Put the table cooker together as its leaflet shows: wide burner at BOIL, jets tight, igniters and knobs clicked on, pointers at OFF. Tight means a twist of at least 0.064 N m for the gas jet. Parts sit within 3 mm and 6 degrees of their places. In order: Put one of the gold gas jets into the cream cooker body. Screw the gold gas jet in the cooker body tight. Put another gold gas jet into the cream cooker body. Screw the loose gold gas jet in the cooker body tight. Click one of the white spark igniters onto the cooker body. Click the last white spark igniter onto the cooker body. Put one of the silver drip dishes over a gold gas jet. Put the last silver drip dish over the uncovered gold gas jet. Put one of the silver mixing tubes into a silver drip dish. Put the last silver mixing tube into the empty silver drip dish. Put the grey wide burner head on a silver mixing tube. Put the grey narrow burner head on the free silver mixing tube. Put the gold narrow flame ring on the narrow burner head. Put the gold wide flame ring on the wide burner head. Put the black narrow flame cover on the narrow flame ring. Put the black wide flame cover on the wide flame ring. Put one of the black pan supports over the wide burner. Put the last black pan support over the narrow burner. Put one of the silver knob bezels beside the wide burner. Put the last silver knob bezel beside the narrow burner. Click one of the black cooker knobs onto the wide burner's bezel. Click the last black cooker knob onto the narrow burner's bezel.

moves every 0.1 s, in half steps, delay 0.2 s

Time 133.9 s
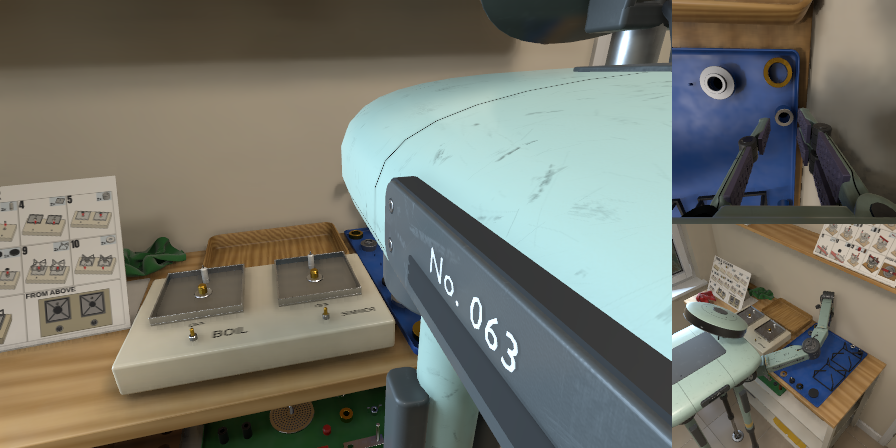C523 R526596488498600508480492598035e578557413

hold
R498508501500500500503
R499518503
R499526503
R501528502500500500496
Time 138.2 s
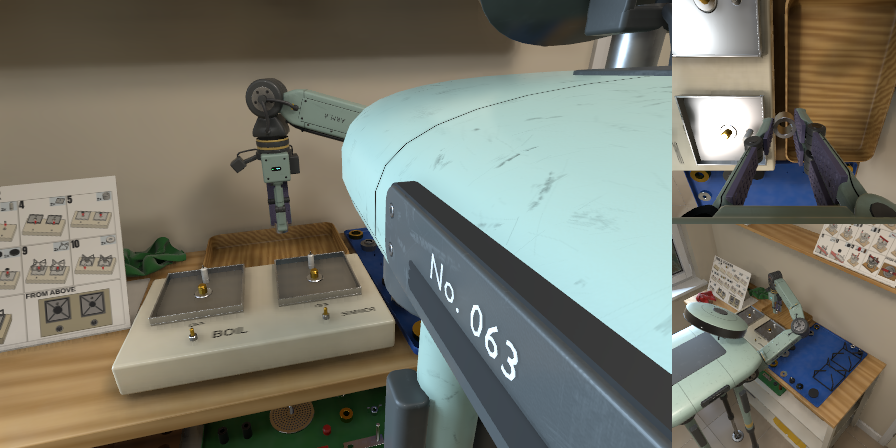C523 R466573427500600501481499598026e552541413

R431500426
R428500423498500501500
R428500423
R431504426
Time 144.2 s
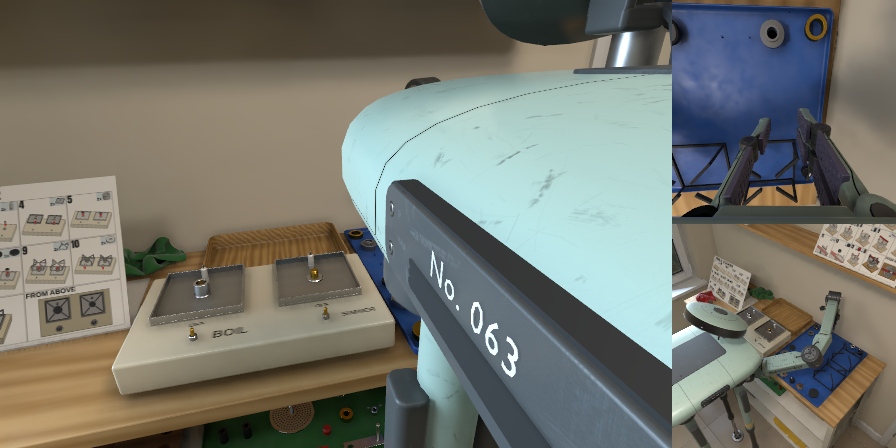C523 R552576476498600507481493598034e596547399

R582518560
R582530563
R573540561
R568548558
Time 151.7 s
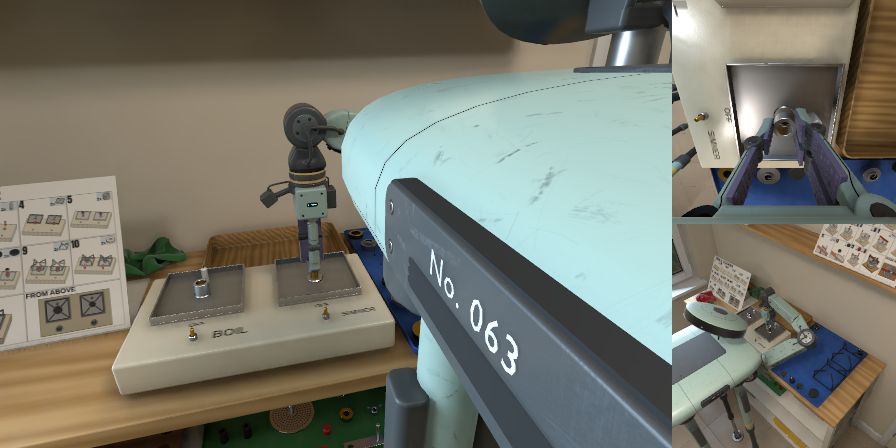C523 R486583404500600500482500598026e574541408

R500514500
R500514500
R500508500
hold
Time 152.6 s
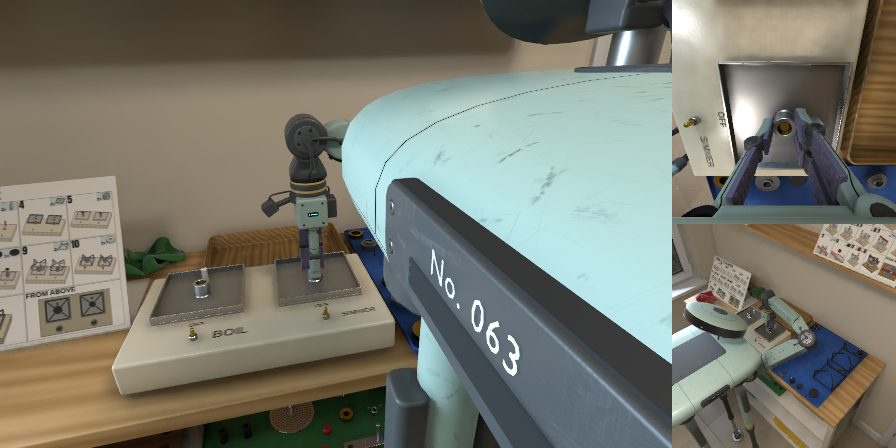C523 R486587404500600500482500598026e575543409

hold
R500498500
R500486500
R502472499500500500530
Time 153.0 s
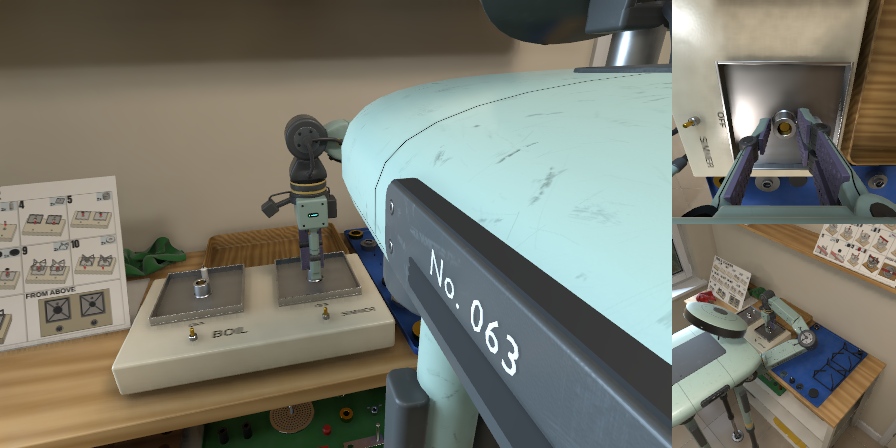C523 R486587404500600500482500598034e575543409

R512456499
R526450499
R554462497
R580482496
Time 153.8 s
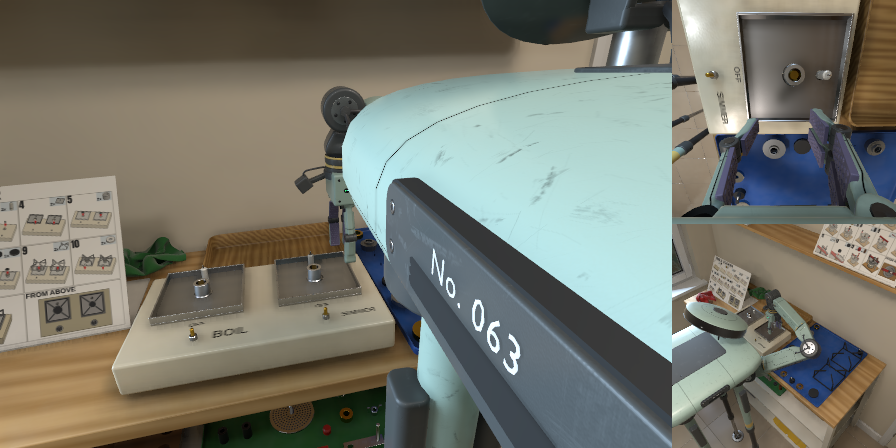C523 R504577403499600501482499598064e588542402

R594506496e583498419
R590510497e574502421
R564534498e553520447
R539562500e538518460
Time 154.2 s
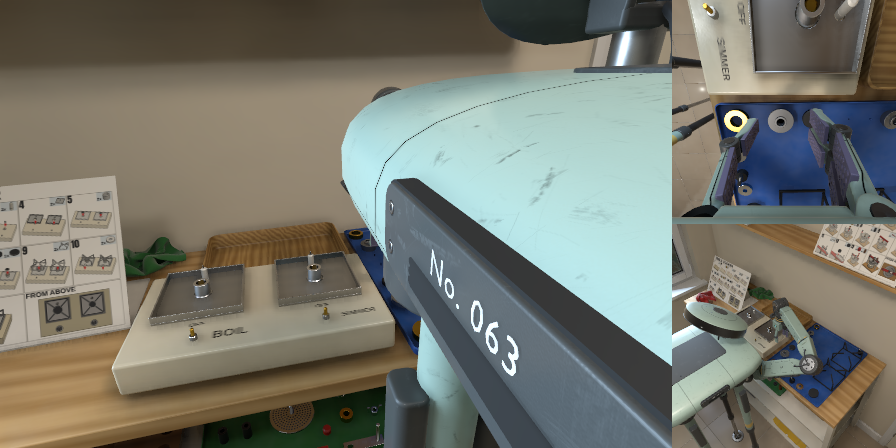C523 R523578402499600500482499598064e606545389

R516576502e523506470
R506570501e513506484
R500554500e506514498
R500536500
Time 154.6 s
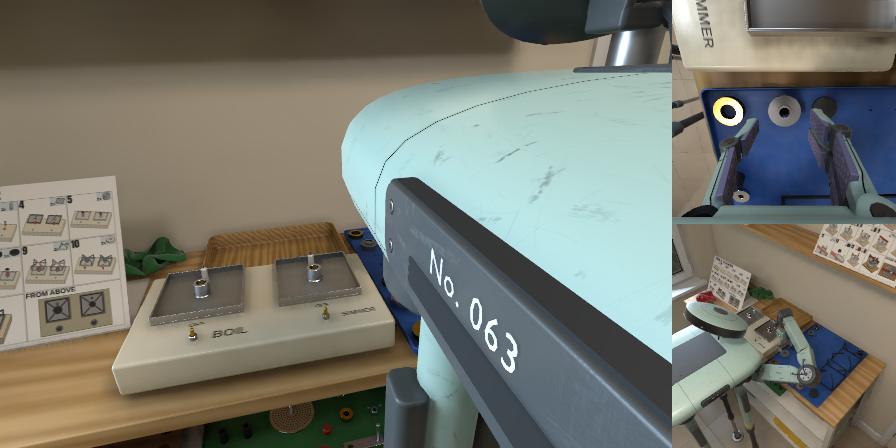C523 R531591402500600500482500598064e616548379

R500518500
hold
hold
hold
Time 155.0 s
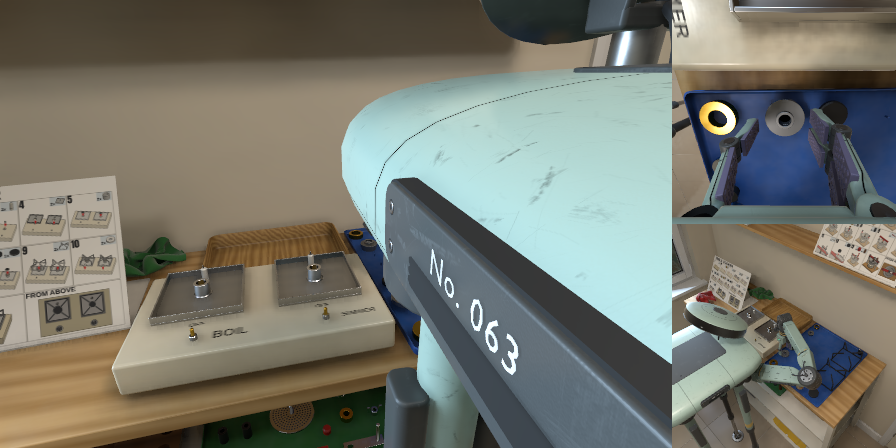C523 R531598402500600500482500598064e617550378

R500508500
R500518500
R500524500
R501524502
R501526502
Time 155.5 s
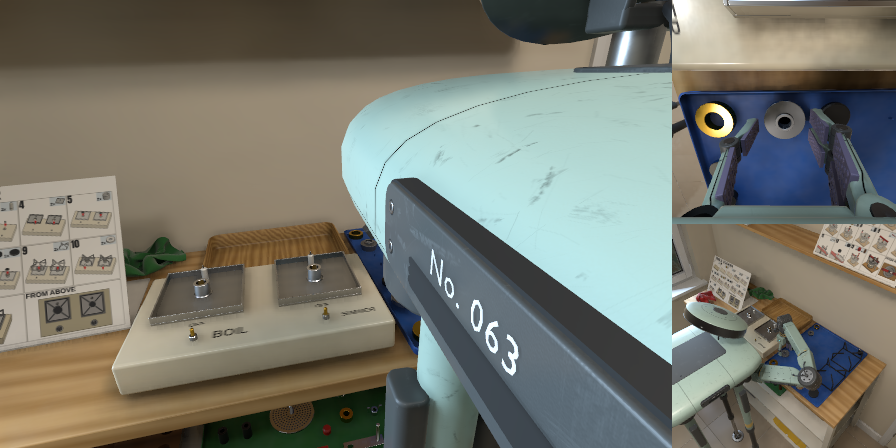C523 R531600402500600500482500598064e617551379

R500522500
R500514500
hold
hold
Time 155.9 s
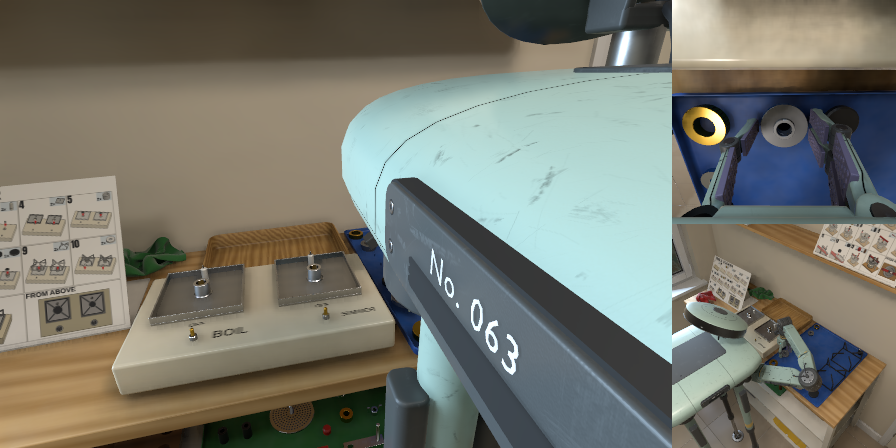C523 R531605402500600500482500598064e618554379

R500500500500500500489
hold
hold
hold
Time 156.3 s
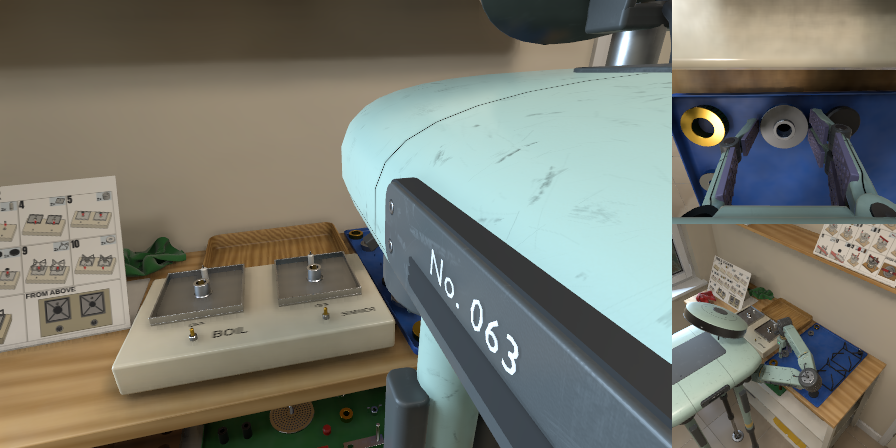C523 R531605402500600500482500598061e618554379

hold
hold
R500500500500500500495
hold
hold
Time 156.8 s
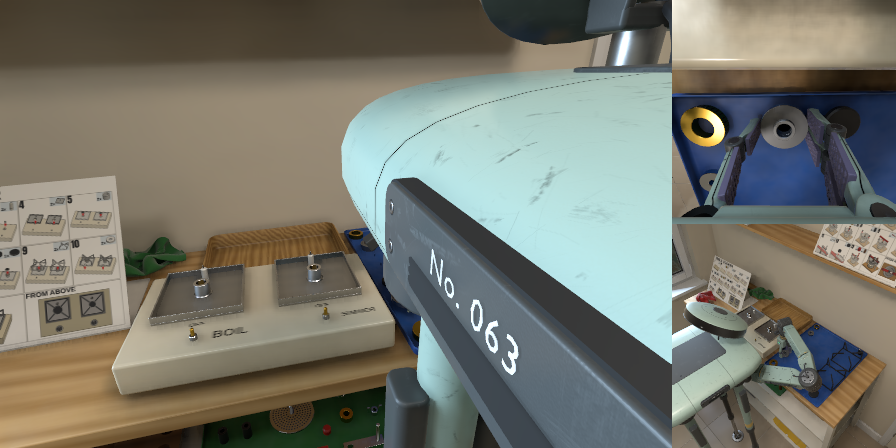C523 R531605402500600500482500598056e618554379

hold
R500486500
R500470500
R500448500
R502430499
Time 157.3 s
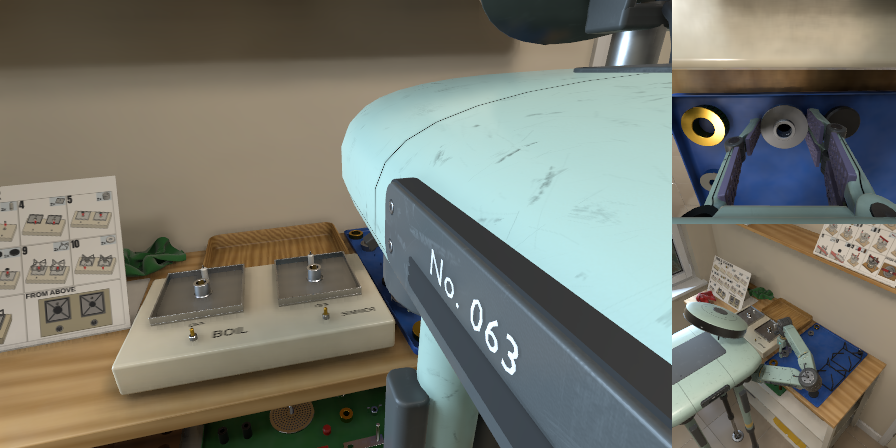C523 R531604402500600500482500598056e618553379

R502416499
R500406500
R496400501499498498500
R490406500499494498500
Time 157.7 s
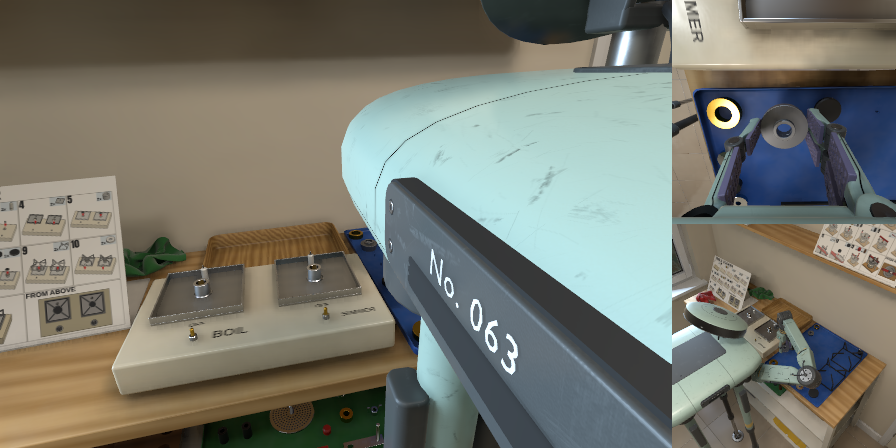C523 R531590402500600500482500598056e616548378

R467440498500482500500
R444476497500470500500
R432494496500464500500
R432498496500464500500
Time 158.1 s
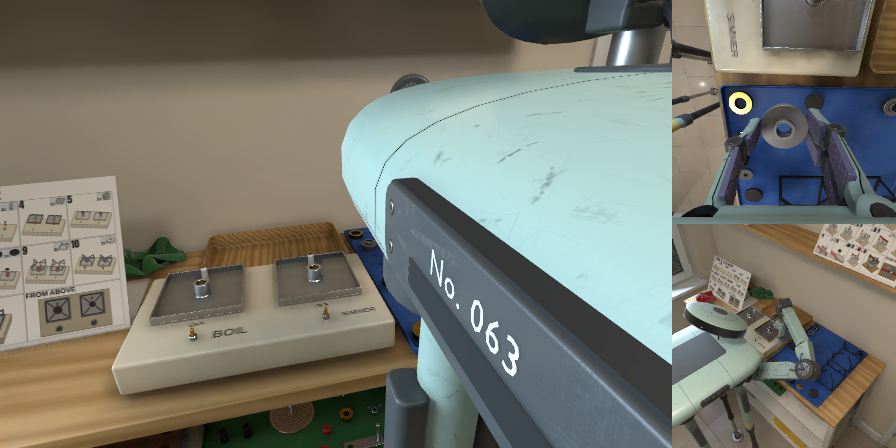C523 R528572402500600500476500597056e611540379

R431496494500464500500
R431496494500464500500e443486544
R433498495501464502500
R433498495501464502500
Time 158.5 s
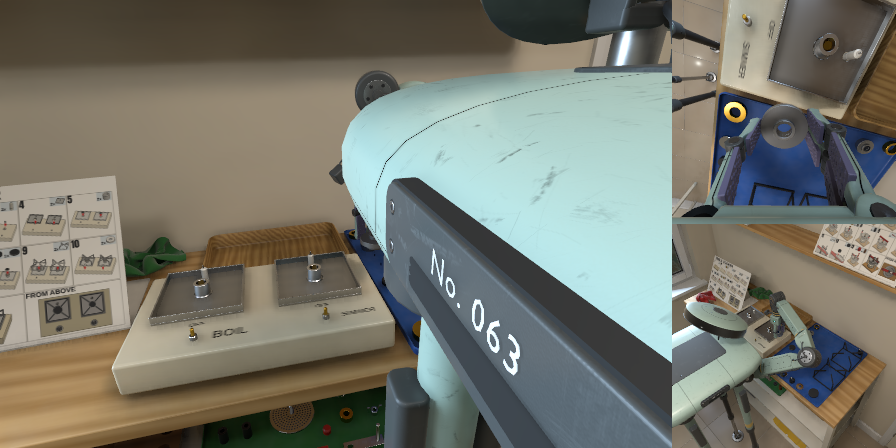C523 R514571401501600500451500587056e599537391

R432498496500464500500
R433498497500464500500
R432498496499462503500
R433498495499464503500
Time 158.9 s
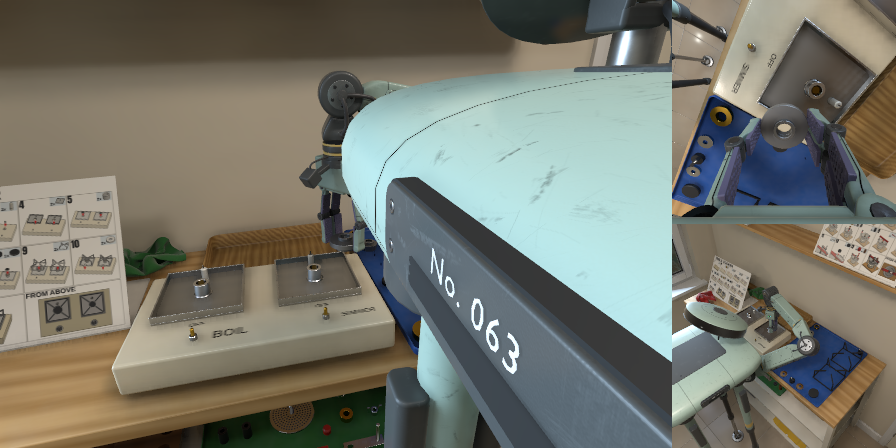C523 R499571400501600500430501572056e586535400

R431498494501464502500
R426500495500464500500
R421502494500464500500
R417502491501464502500
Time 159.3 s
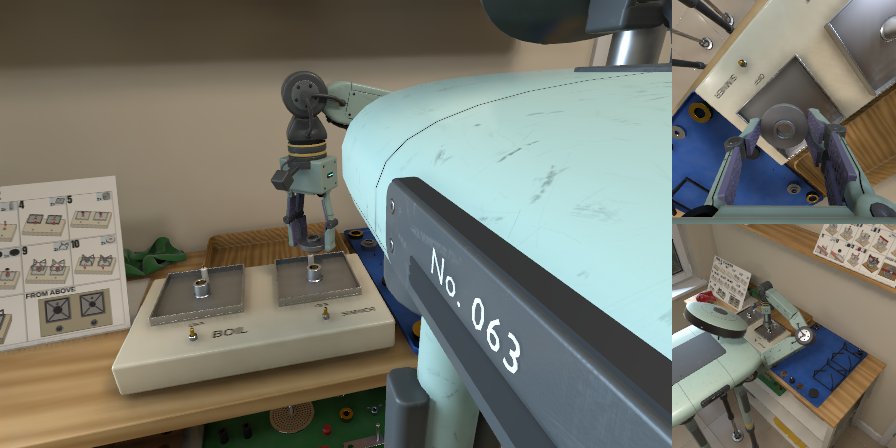C523 R485571399500600500414500550056e571535407

R416502490501464502500
R416502490501464502500
R414504491501462502500
R415504492501464502500
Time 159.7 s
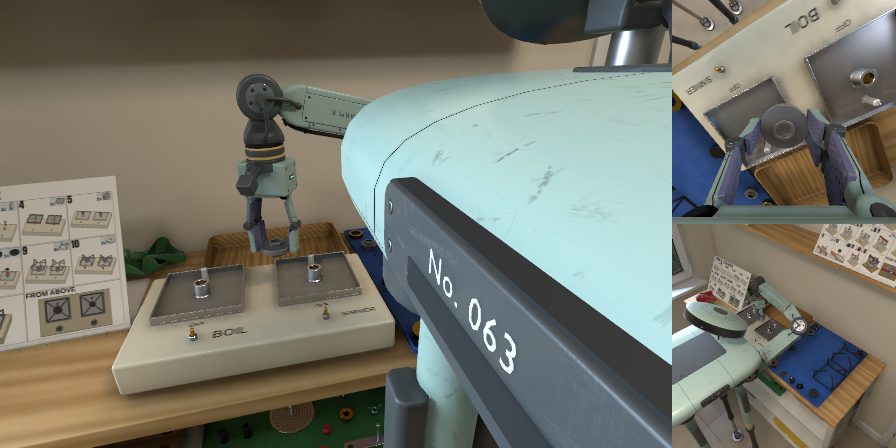C523 R468571397501600500403501526056e553536411

R415502492499464503500
R414504491499464503500
R422510492501470502500
R435516493501478502500
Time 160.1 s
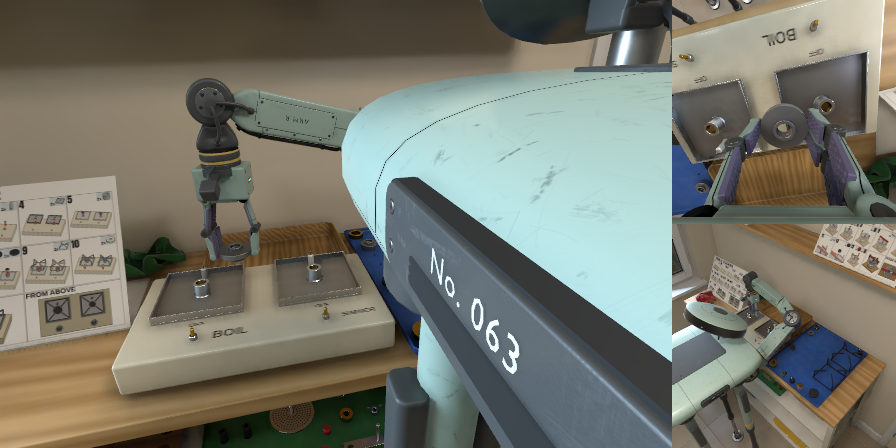C523 R450572395501600500400501499056e534538412

R455520494501488502500
R472520497
R488514501
hold
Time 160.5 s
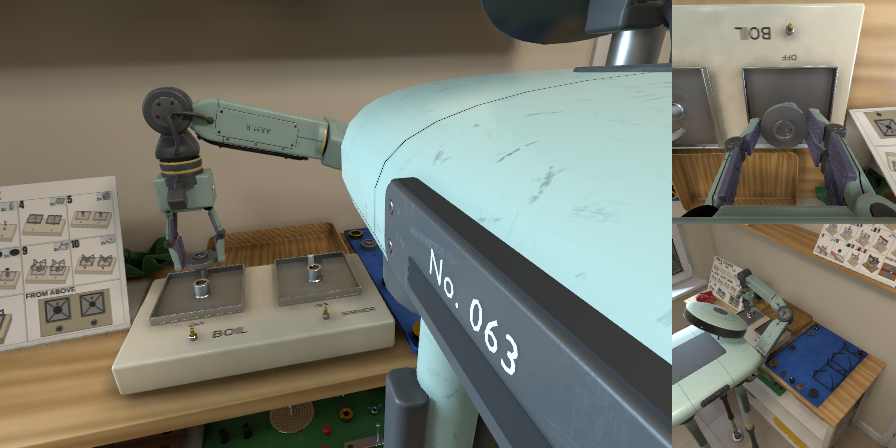C523 R436575394500600500402500482056e520540410

R500500500500500500500
R502498499
hold
R501504502
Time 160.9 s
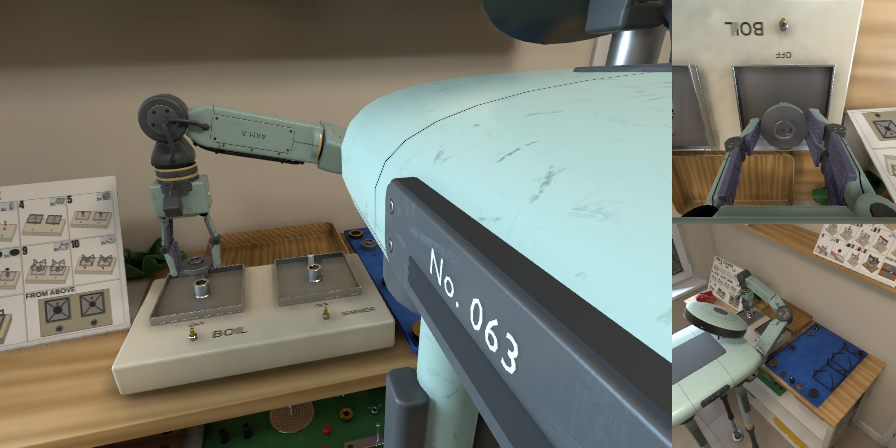C523 R434577394500600500402500482056e519541410

R501512502
R501516502
R501516502
R500516500
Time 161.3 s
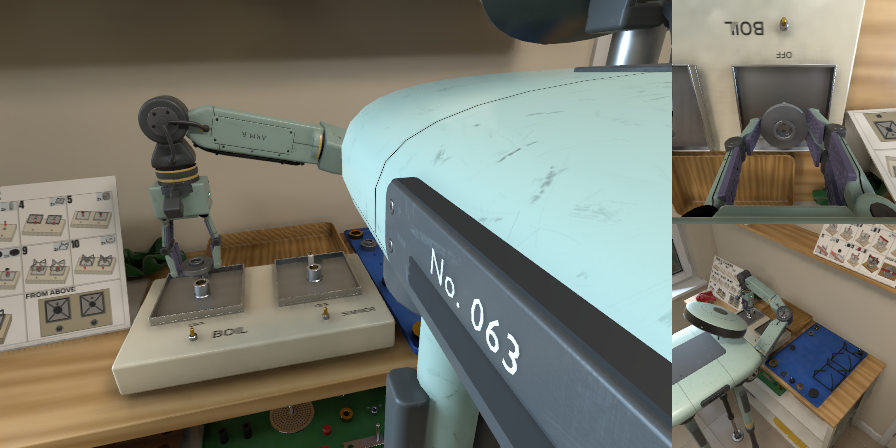C523 R434578394500600500402500482056e519541410

R500518500
R500516500
R500514500
R500516500
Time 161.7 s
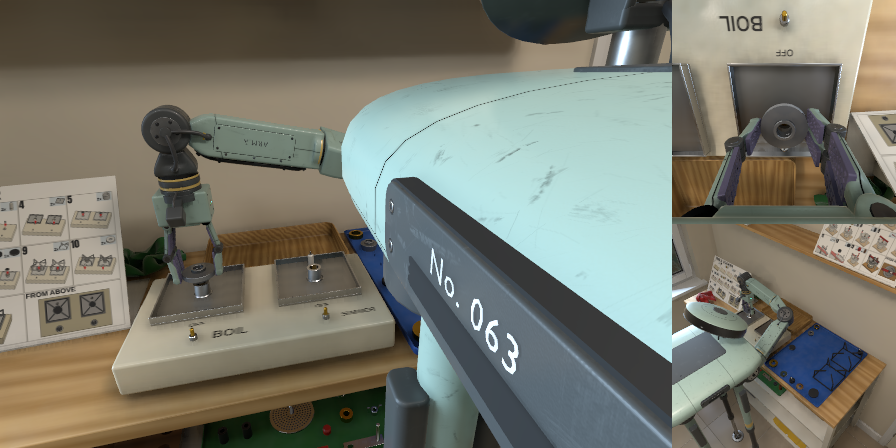C523 R434581394500600500402500482056e520543411

R500516500
hold
R500502500
hold
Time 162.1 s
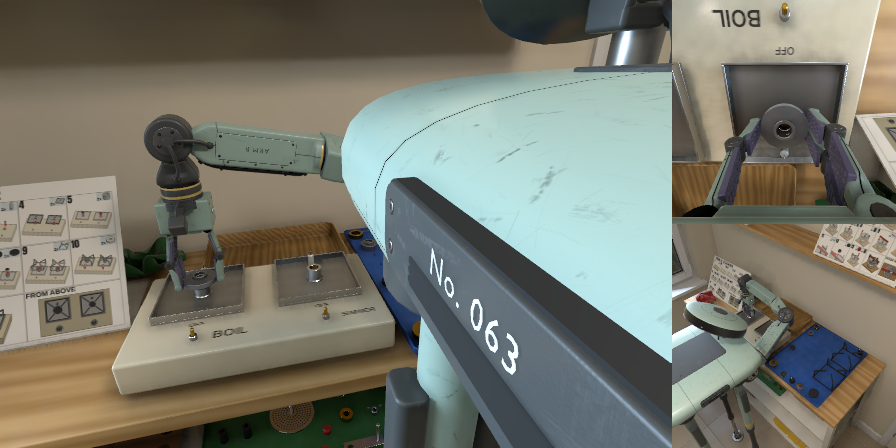C523 R434585394500600500402500482056e520545412

hold
R500502500500500500515
R500502500500500500509
hold
hold
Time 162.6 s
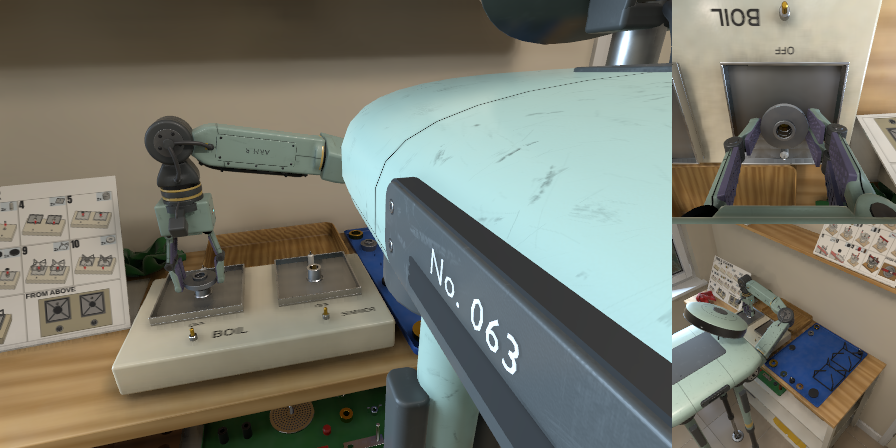C523 R434585394500600500402500482060e520545412

R500492500
R500480500
R502462503500500500485
R510446508500504500500
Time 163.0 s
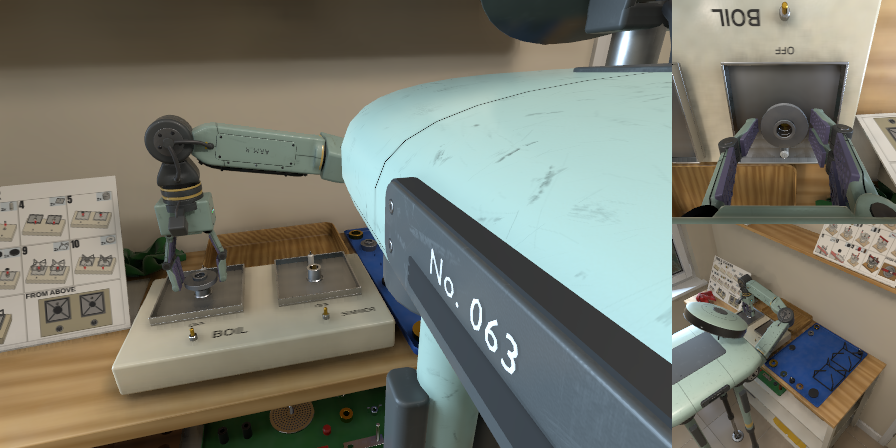C523 R434584394500600500402500482065e520545412

R527450522500514500500
R551472543500526500500
R567494556500534500500
R573502561500538500500
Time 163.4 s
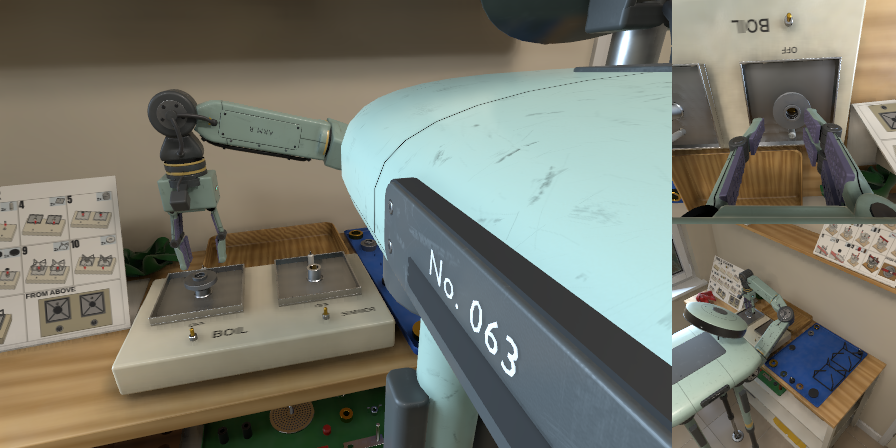C523 R438575397500600500401500488050e522540410

R572502560500540500500e577494506
R570504561499538498500e574494503
R572504563499538498500
R572504563499538498500
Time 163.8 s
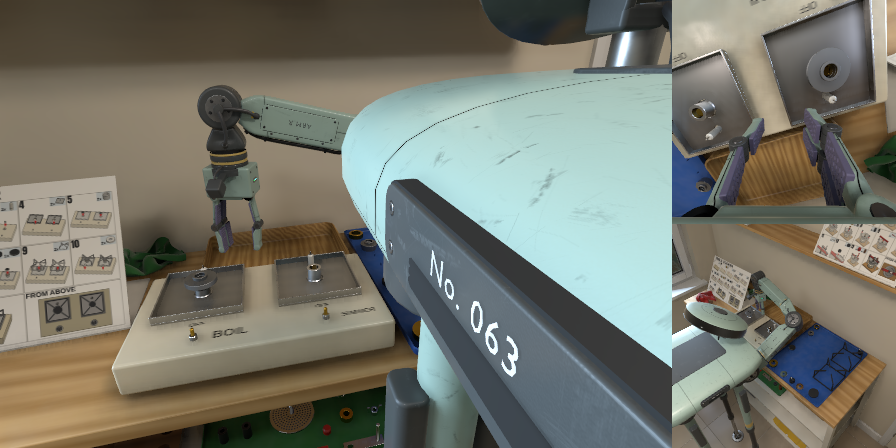C523 R453575410499600500401499516050e538539413

R570502561500538500500
R570502561502536499500
R570502561502536499500
R570504561499538498500
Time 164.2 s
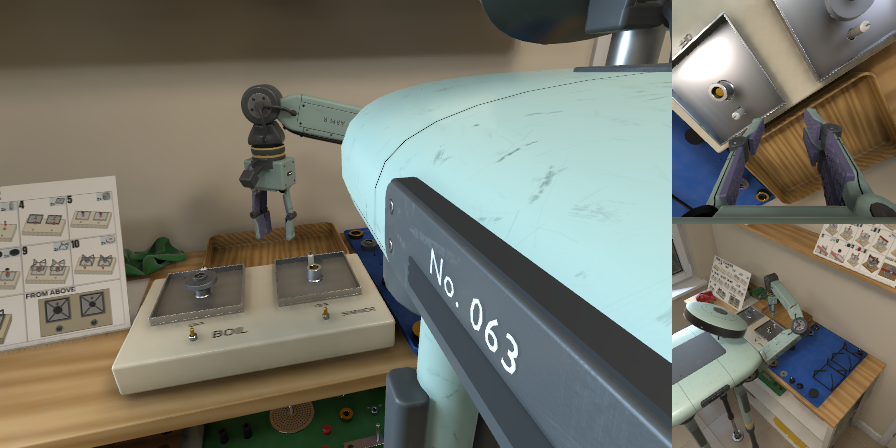C523 R468575423499600500410500543050e553539413

R573504561500538500500
R573502561500538500500
R572500560502538499500
R570502561501538497500
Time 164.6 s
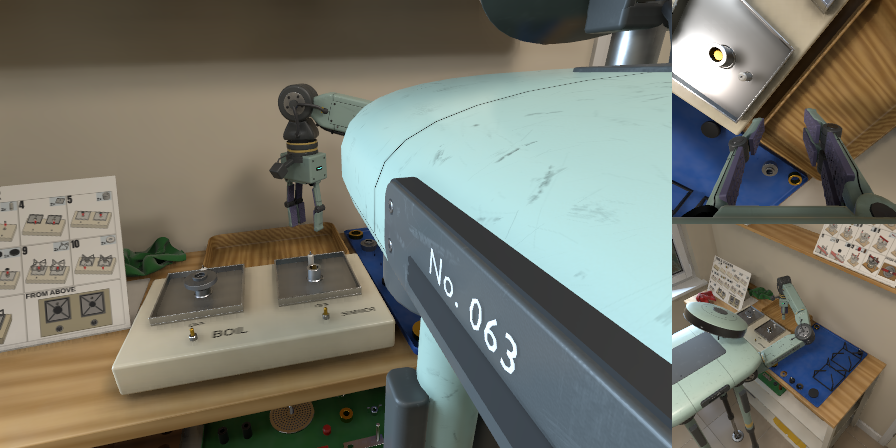C523 R484576436499600500425500566050e565540411

R569502559500538500500
R571502558500538500500
R571508558502538499500
R570518556502536499500
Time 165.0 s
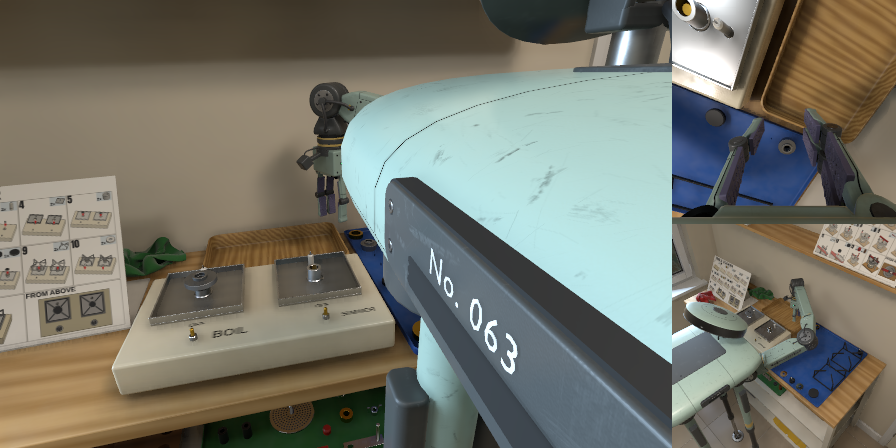C523 R499576449499600500446500584050e574540408

R567534556500538500500
R564548551500536500500
R549560539502528499500
R526568521502516499500
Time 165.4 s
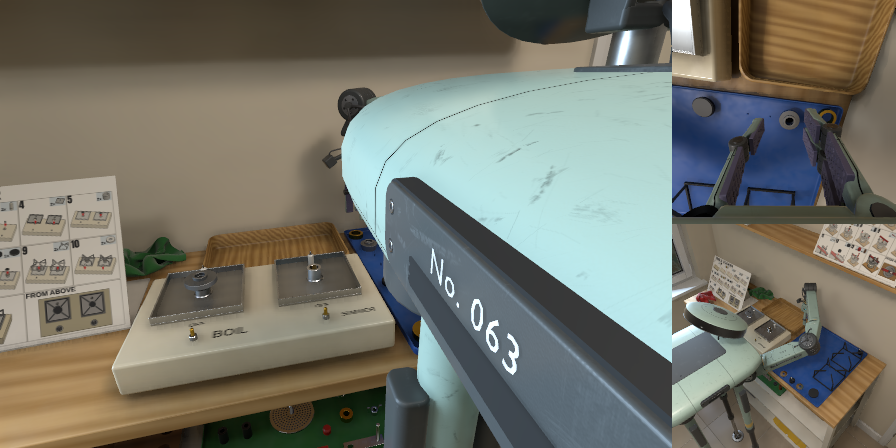C523 R513581461499600500471500596050e581542406

R509566506
R501550502
R500528500
R500512500
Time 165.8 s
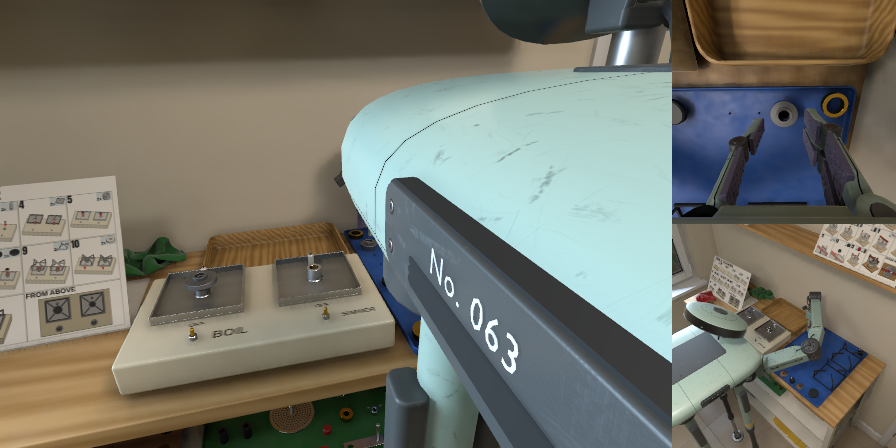C523 R518595465500600500481500598050e586548406

hold
hold
R500508500
R499518498
R499524498
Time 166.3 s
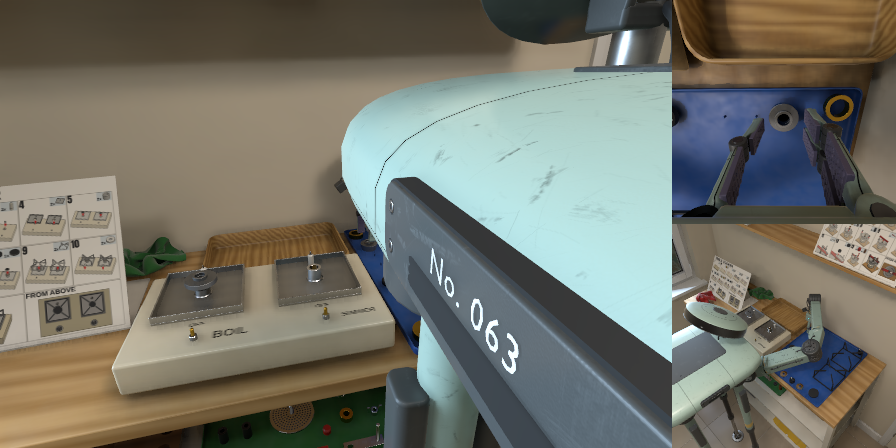C523 R519597465500600500481500598050e586550407

R500526500
R500526500
R500522500
R500512500
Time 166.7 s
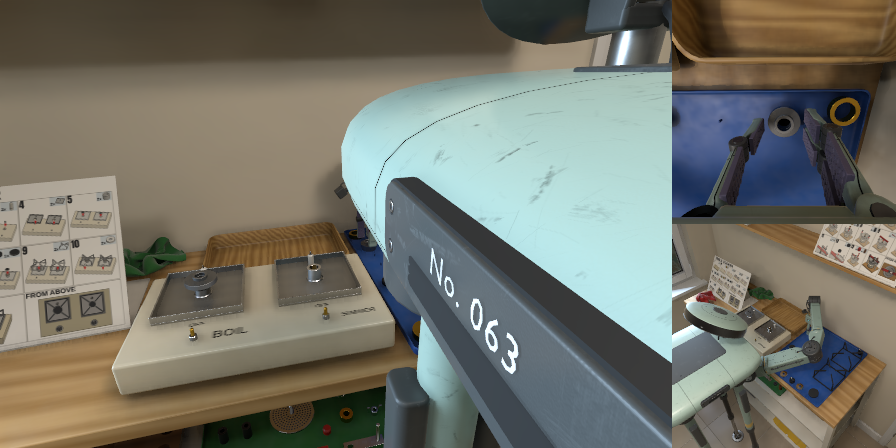C523 R518602465500600500481500598050e587552407

hold
hold
R500500500500500500489
hold
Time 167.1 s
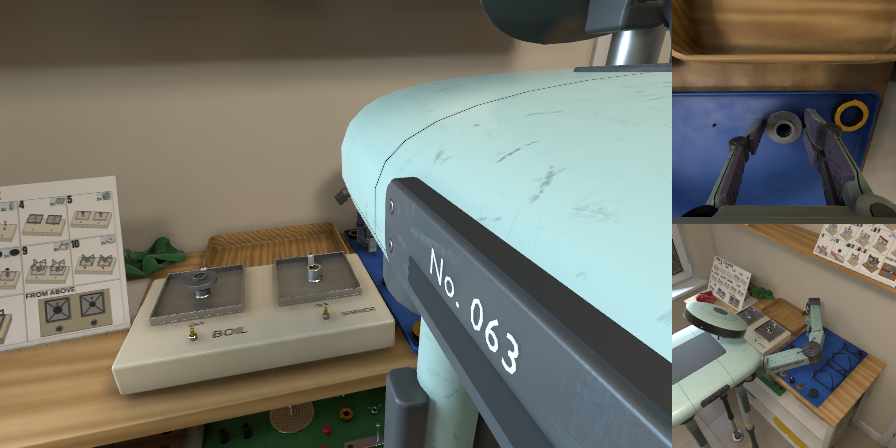C523 R518605465500600500481500598050e587554407

hold
hold
hold
hold
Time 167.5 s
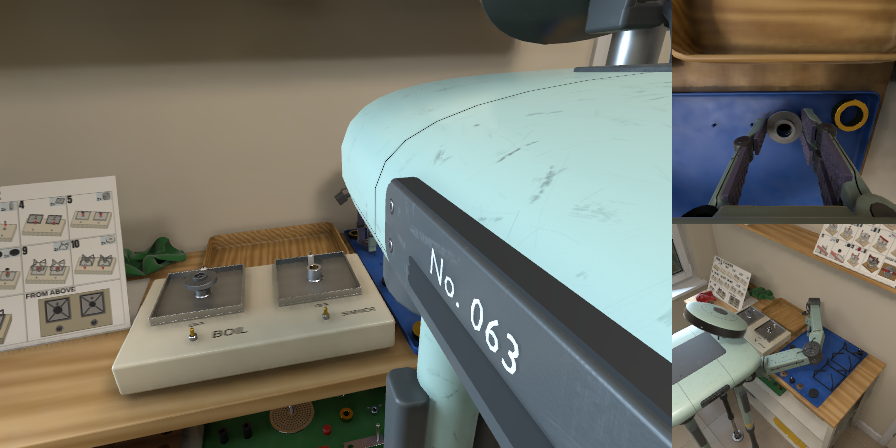C523 R518605465500600500481500598042e587554407

R500500500500500500496
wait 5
R500486500
R500472500
R499448498
R497430499
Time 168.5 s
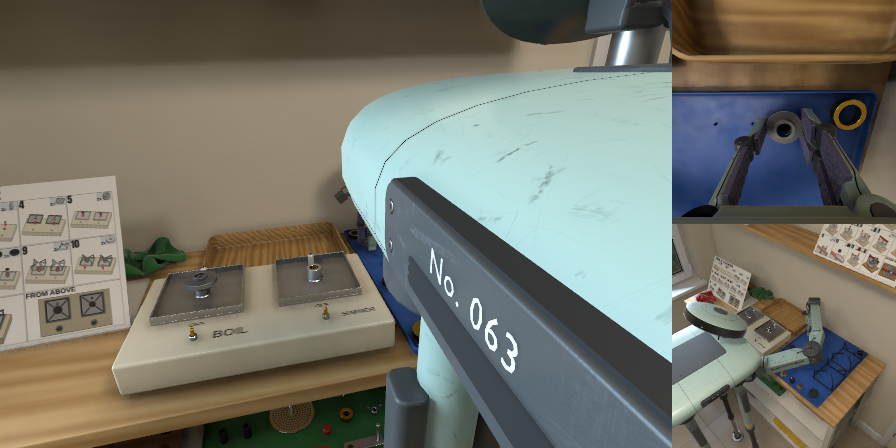C523 R518603465500600500481500598042e587553407

R498414501
R501408502
R498404497500498500500
R494412492500494500500
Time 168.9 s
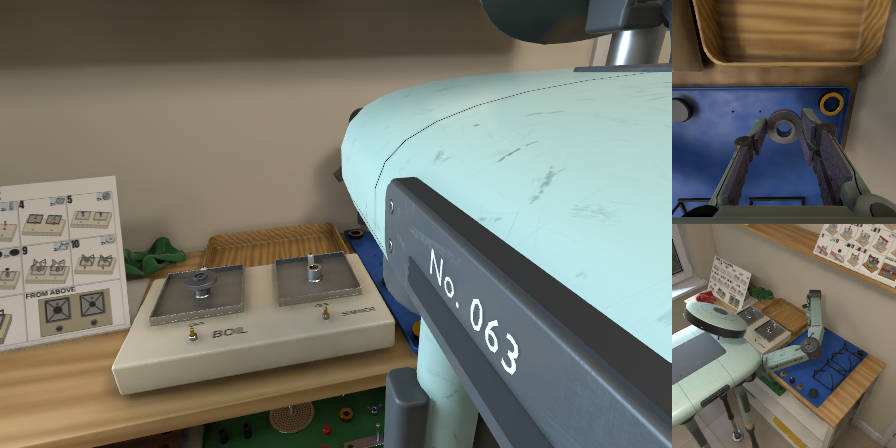C523 R518588465500600500481500598042e585547406

R487442477499482498500
R480476463499470498500
R474496455500464500500
R476498454500464500500
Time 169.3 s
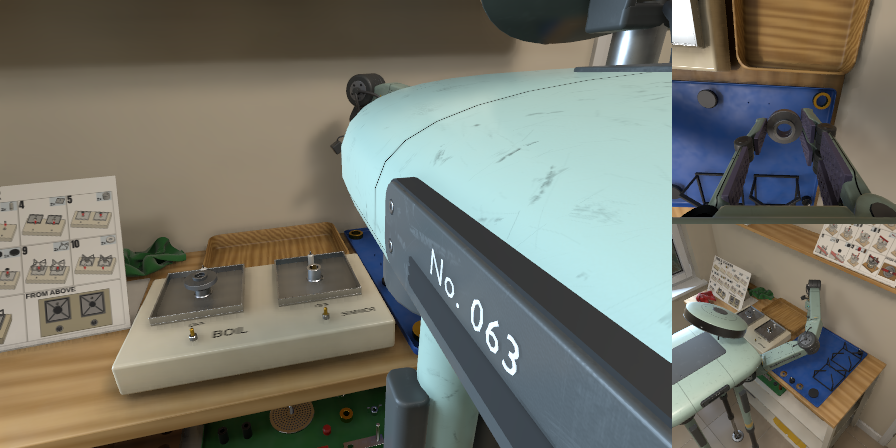C523 R516573461500600500472500596042e581539405

R478498454498464501500
R477496455497464499500
R477496455497464499500
R474496455500464500500
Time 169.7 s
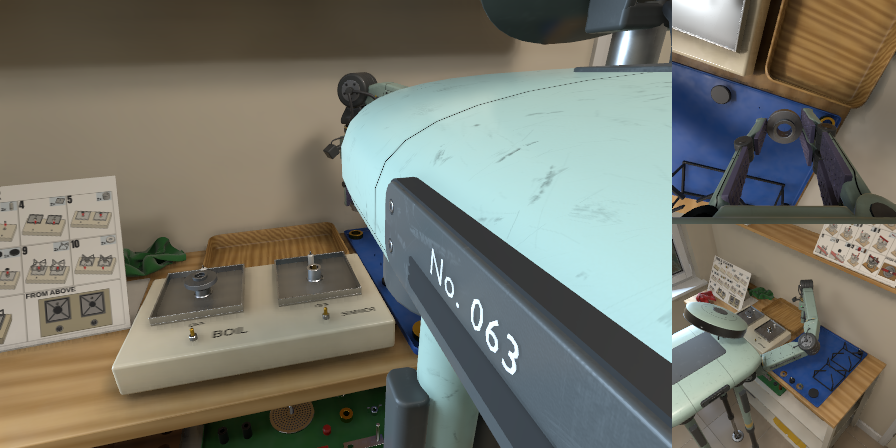C523 R511572452500600500448500585042e583539404

R474496455500466500500
R476496454500464500500
R476496454498464501500
R476496454498464501500
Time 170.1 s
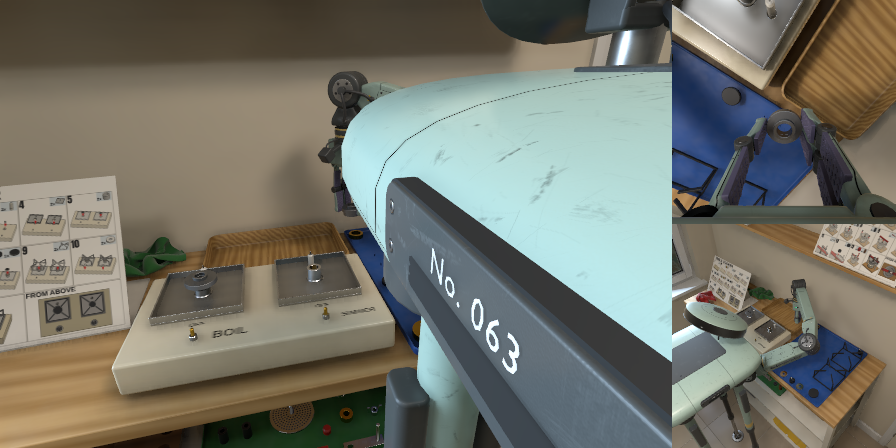C523 R506571442500600500427500569042e582540404

R474498455498464501500
R474498455500464500500
R476500454499466498500
R476500451499464498500
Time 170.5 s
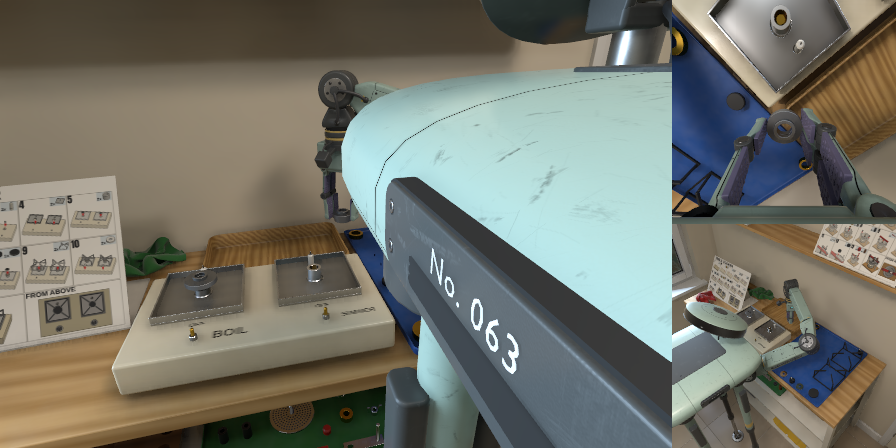C523 R501571432500600500412500547042e582541405

R476502451500464500500
R475502452498464501500
R475502452498466501500
R476504451500464500500
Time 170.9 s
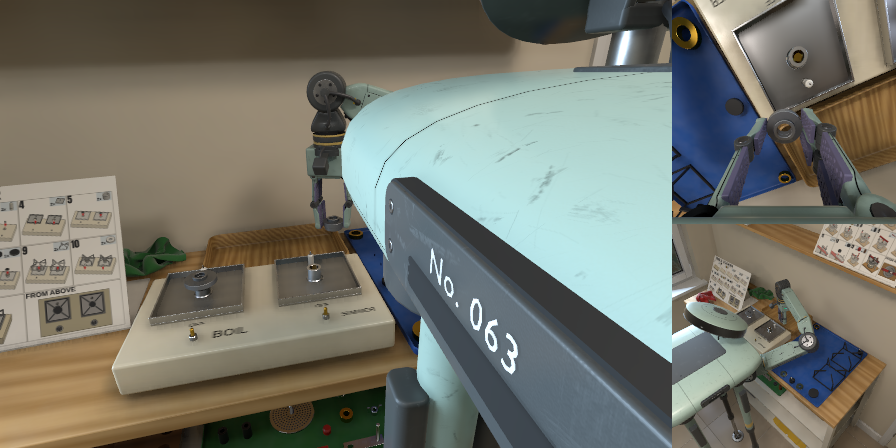C523 R496571422500600501402500522042e579542407

R476502451500464500500
R476504451497466499500e478500507
R476510454497470499500
R479516461500476500500
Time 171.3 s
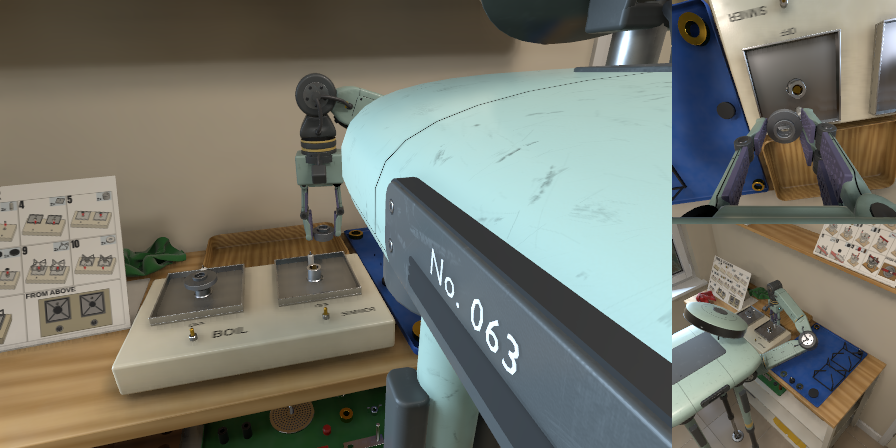C523 R490571411500600500400500496042e575543409

R482522474500486500500
R489524483
R495516493
R499506498
